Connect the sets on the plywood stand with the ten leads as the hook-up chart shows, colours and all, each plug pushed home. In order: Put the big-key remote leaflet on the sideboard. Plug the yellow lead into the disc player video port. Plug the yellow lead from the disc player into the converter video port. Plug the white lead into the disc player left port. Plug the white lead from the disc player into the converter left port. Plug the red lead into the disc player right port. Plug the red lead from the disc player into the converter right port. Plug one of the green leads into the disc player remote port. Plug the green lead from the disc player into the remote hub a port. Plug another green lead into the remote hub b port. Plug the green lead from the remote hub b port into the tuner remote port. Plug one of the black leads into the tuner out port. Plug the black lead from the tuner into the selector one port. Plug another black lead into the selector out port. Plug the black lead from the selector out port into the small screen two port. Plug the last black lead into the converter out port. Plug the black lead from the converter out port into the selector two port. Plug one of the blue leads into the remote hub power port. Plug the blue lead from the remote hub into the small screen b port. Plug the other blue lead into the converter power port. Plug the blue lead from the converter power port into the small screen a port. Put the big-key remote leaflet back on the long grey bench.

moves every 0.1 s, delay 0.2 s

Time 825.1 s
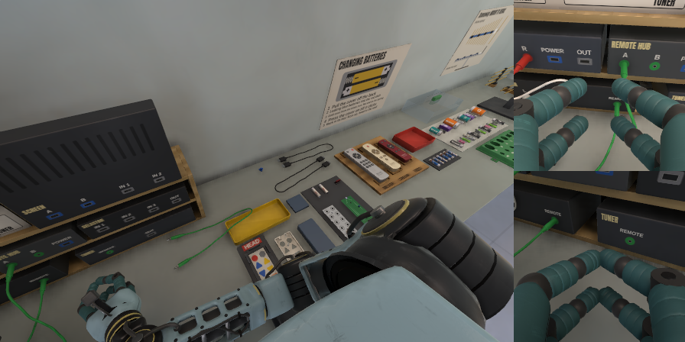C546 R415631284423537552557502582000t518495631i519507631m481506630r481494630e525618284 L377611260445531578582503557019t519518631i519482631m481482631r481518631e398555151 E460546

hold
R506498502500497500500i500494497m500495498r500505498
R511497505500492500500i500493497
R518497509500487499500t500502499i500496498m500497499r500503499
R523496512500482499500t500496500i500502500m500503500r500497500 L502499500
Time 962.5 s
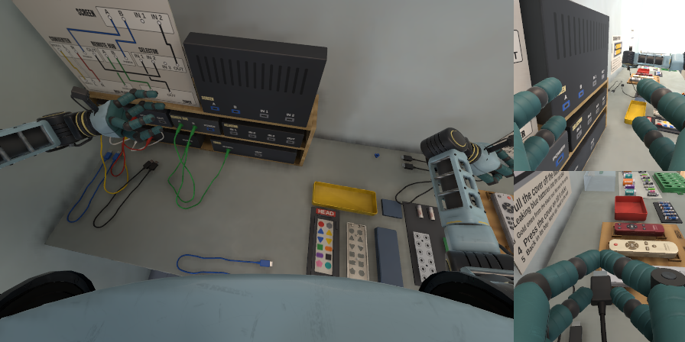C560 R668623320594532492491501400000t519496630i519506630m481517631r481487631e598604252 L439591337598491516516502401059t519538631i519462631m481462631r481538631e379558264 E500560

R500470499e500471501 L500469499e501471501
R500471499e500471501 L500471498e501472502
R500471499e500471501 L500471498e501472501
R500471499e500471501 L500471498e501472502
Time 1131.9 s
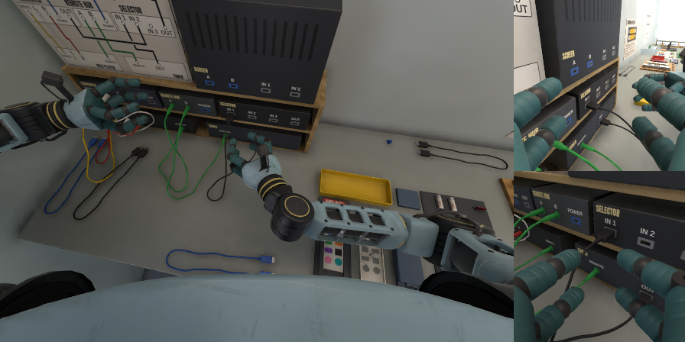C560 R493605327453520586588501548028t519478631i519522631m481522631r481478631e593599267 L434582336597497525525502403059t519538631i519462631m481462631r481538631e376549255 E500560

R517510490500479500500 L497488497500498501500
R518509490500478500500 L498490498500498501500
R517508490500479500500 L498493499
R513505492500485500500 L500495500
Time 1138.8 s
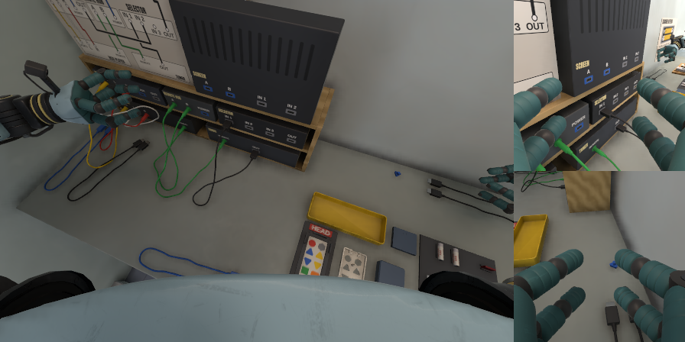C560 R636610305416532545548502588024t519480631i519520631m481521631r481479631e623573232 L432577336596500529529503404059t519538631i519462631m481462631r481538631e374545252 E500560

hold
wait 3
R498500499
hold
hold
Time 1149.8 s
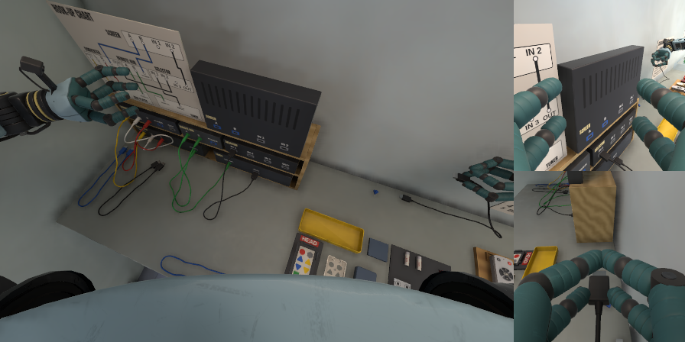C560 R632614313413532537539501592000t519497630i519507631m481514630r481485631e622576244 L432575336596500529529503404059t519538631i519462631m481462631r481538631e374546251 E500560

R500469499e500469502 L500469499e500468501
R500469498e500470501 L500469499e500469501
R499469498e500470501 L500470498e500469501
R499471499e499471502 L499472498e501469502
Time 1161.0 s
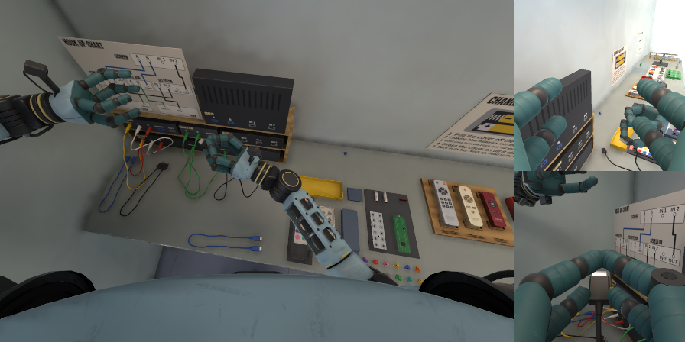C560 R470610333412478542543501590000t519497630i519507631m481514630r481485631e558617241 L433577336596500529529503404059t519538631i519462631m481462631r481538631e375545251 E500560

hold
R506498492500498500500
R513497486500496500500
R521495477500494500500
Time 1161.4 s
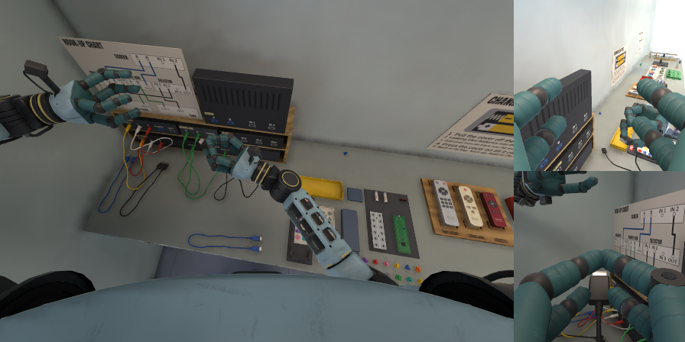C560 R470610333412478542543501590000t519497630i519507631m481514630r481485631e558617241 L433577336596500529529503404059t519538631i519462631m481462631r481538631e375545251 E500560

R528493470500492500500
R533491466501490500500
R535490464501489500500
R536488464501489500500
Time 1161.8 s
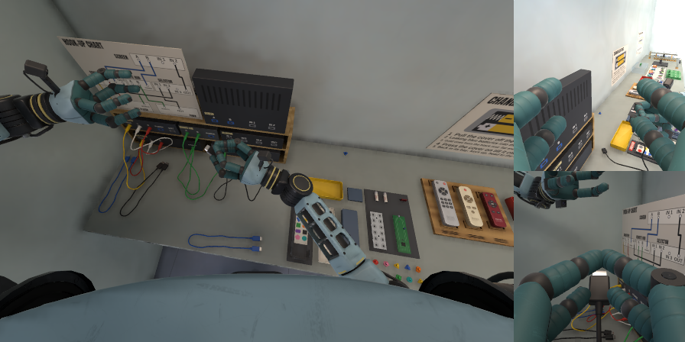C560 R477608324409479535536501593000t519497630i519507631m481514630r481485631e568616236 L433577336596500529529503404059t519538631i519462631m481462631r481538631e375545251 E500560

R535488464501488500500
R535487464500487501500
R535486463500487501500
R535484463500486501500
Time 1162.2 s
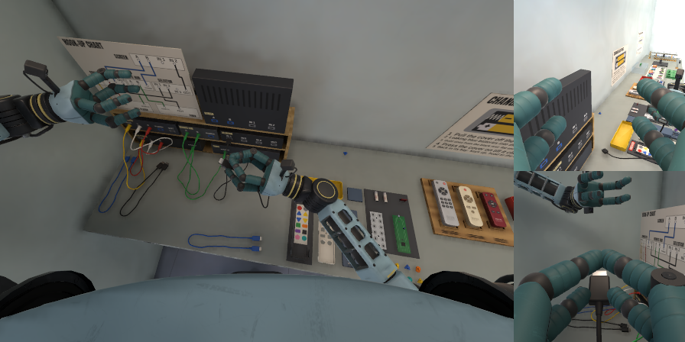C560 R488605313405480523524500597000t519497630i519507631m481514630r481485631e579614231 L433577336596500529529503404059t519538631i519462631m481462631r481538631e375545252 E500560

R534483463501486501500
R529484468501488501500
R523487475501490501500
R514491484r500535478
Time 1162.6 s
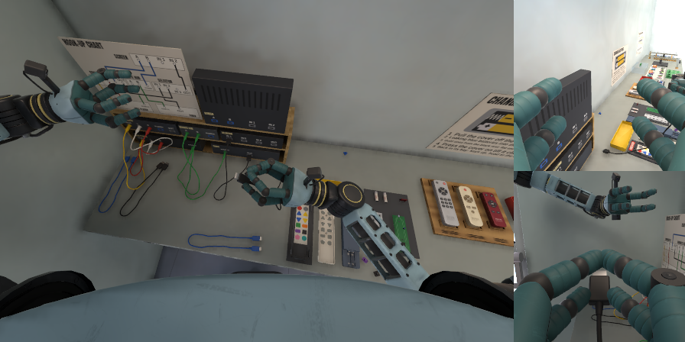C560 R497601303403480512512500599000t519497630i519507631m481514630r481485631e587610227 L433577336596500529529503404059t519538631i519462631m481462631r481538631e375545252 E500560

hold
hold
hold
hold
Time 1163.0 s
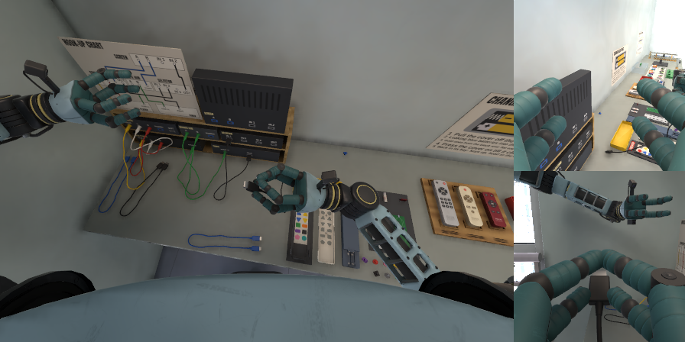C560 R501598298402479505505500600000t519497630i519507631m481514630r481485631e592608225 L433577336596500529529503404059t519538631i519462631m481462631r481538631e375545252 E500560

hold
hold
hold
hold
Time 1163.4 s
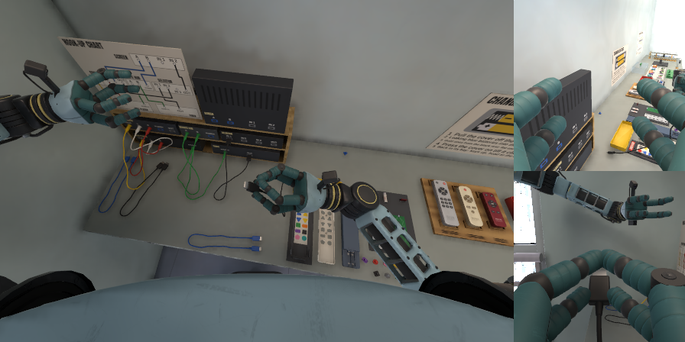C560 R501598298402479505505500600000t519497630i519507631m481514630r481485631e592608224 L433577336596500529529503404059t519538631i519462631m481462631r481538631e375545252 E500560

hold
hold
hold
hold
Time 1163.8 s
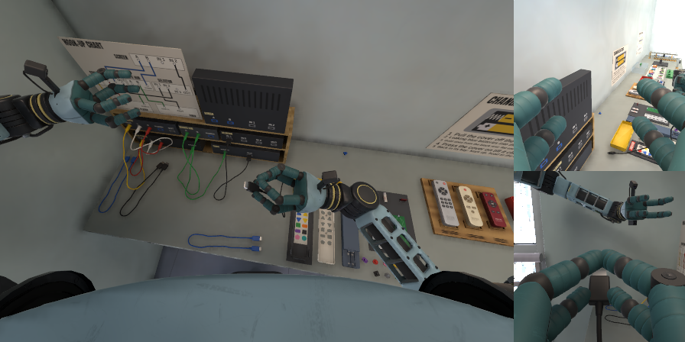C560 R501598298402479505505500600000t519497630i519507631m481514630r481485631e592608225 L433577336596500529529503404059t519538631i519462631m481462631r481538631e375545252 E500560

hold
hold
hold
hold
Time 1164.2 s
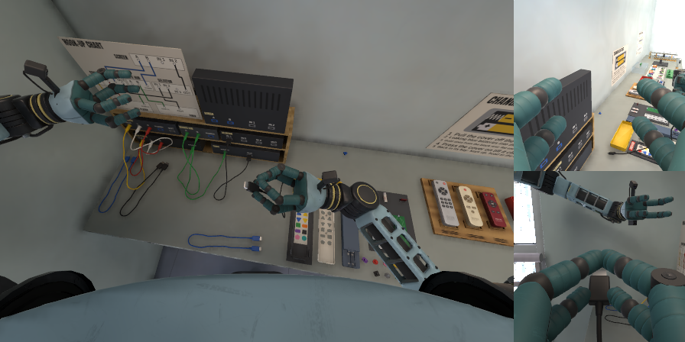C560 R501598298402479505505500600000t519497630i519507631m481514630r481485631e592608225 L433577336596500529529503404059t519538631i519462631m481462631r481538631e375545252 E500560

R495495495500501500500e503499500
R487490491500502500500e501499498
R475488488500503500500
R467489488500505500500
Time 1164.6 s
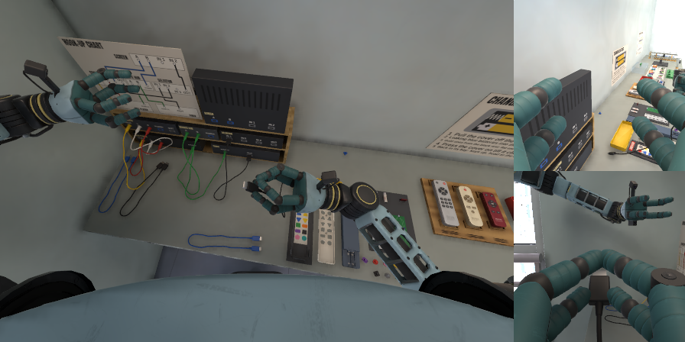C560 R500597297402479505505500600000t519497630i519507631m481514630r481485631e592607224 L433577336596500529529503404059t519538631i519462631m481462631r481538631e375545252 E500560

R462493490500506499500
R461499493499507498500
R462507496499508497500
R466515499499509495500
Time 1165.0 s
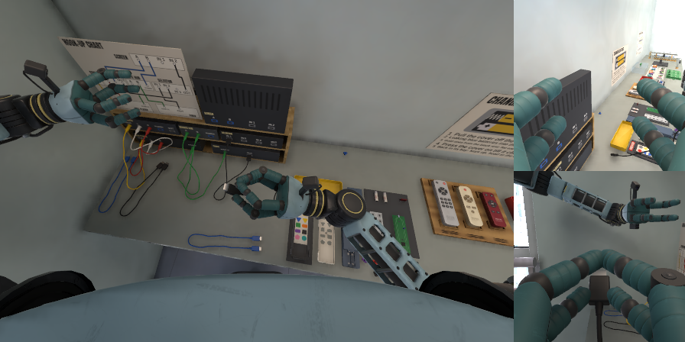C560 R488595294403480511511500599000t519497630i519507631m481514630r481485631e589609224 L433577336596500529529503404059t519538631i519462631m481462631r481538631e375545252 E500560

R472524503499510493500
R479532507498511491500
R486540508497511490500
R490546509497512489500
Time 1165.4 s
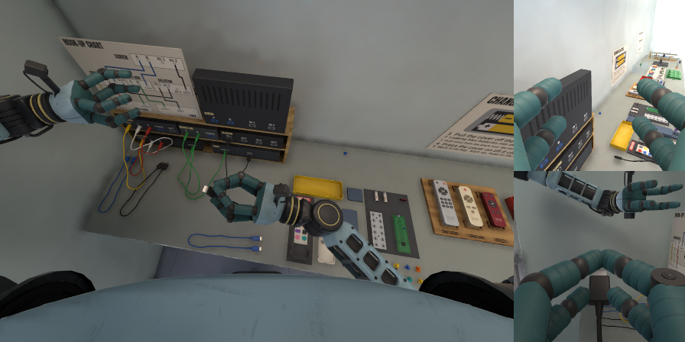C560 R478601295403486522522501598000t519497630i519507631m481514630r481485631e584611223 L433577336596500529529503404059t519538631i519462631m481462631r481538631e375545252 E500560

R493545510496513489500
R494541511496514489500
R495536514495517489500
R495531516495519490500
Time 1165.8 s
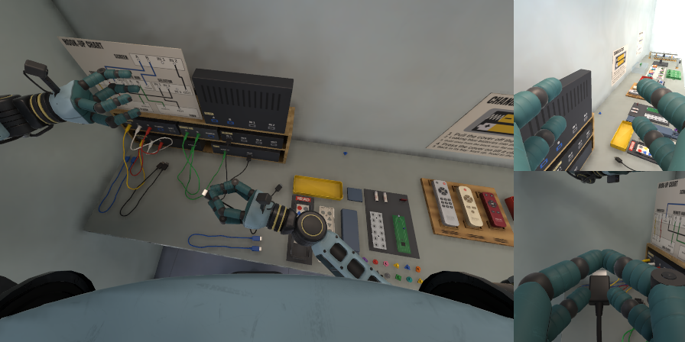C560 R475614299406496533533501594000t519497630i519507631m481514630r481485631e581612222 L433577336596500529529503404059t519538631i519462631m481462631r481538631e375545252 E500560

R494527519495521490500
R494523520495521491500
R495519519495519492500
R496516516495515493500
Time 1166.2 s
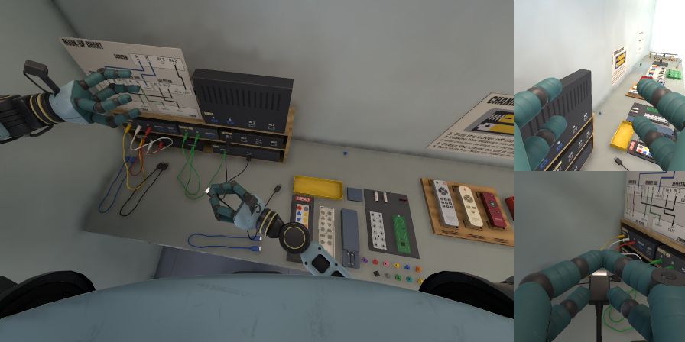C560 R473624305414508551551501586000t519497630i519507631m481514630r481485631e574613219 L433577336596500529529503404059t519538631i519462631m481462631r481538631e375545252 E500560

R499510510496510495500
hold
hold
hold
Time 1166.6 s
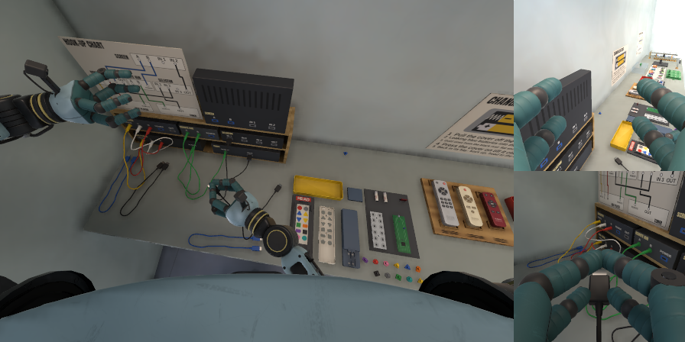C560 R473630311424517563564501577000t519497630i519507631m481514630r481485631e556611209 L433577336596500529529503404059t519538631i519462631m481462631r481538631e375545252 E500560

R501500499
hold
hold
hold
